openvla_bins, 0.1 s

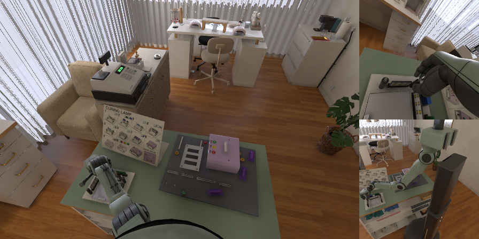R -470 304 987, -4 67 74, -74 -51 43, 22, tips 20 35 149, 31 76 150, 8 77 149, -13 48 79. Base. Camera 990, 0 -70 -72

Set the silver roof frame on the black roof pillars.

128 122 122 128 128 128 48 128 128 128 128 128 128 128 128 128 128 128 128 128 128 128
